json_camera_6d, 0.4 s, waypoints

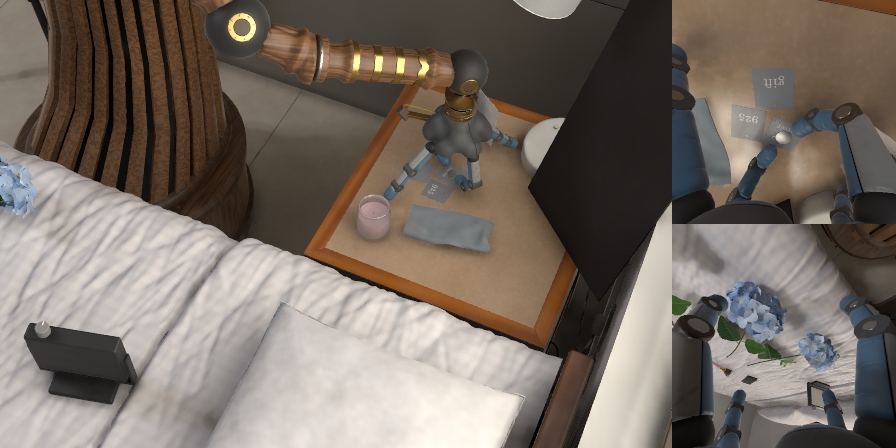R -770 -258 1736, 3 88 48, 90 19 -40, 195, tips 0 -110 179, 109 0 179, 0 109 179, -109 0 179. L 235 -104 1941, 1 60 80, -46 -71 53, 35, tips 0 27 163, 146 0 158, 0 -27 163, -143 0 160. Camera 1507, -1 -60 -80
{"right": {"position": [-0.770, -0.258, 1.736], "rotation": [0.445, -0.436, 0.782, 0.895, 0.190, -0.403], "gripper": 0.195, "thumb": [0.000, -0.110, 0.179], "index": [0.109, 0.000, 0.179], "middle": [0.000, 0.109, 0.179], "ring": [-0.109, 0.000, 0.179]}, "left": {"position": [0.235, -0.104, 1.941], "rotation": [-0.885, 0.381, -0.266, -0.465, -0.707, 0.533], "gripper": 0.035, "thumb": [0.000, 0.027, 0.163], "index": [0.146, 0.000, 0.158], "middle": [0.000, -0.027, 0.163], "ring": [-0.143, 0.000, 0.160]}}

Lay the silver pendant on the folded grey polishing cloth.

{"right": {"position": [-0.770, -0.258, 1.736], "rotation": [0.445, -0.436, 0.782, 0.895, 0.189, -0.404], "gripper": 0.195, "thumb": [0.000, -0.110, 0.179], "index": [0.109, 0.000, 0.179], "middle": [0.000, 0.109, 0.179], "ring": [-0.109, 0.000, 0.179]}, "left": {"position": [0.235, -0.099, 1.947], "rotation": [-0.885, 0.381, -0.266, -0.465, -0.707, 0.533], "gripper": 0.035, "thumb": [0.000, 0.027, 0.163], "index": [0.146, 0.000, 0.158], "middle": [0.000, -0.027, 0.163], "ring": [-0.146, 0.000, 0.157]}}
